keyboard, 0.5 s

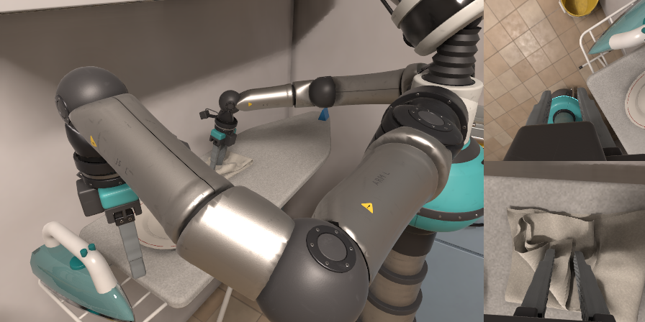R -99 537 915, -25 97 5, 58 11 81, 26. L -159 336 323, -1 100 0, -47 0 88, 36. Camera 1435, -1 50 87, 100 3 0

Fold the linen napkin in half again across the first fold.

R> d3 w5 x9
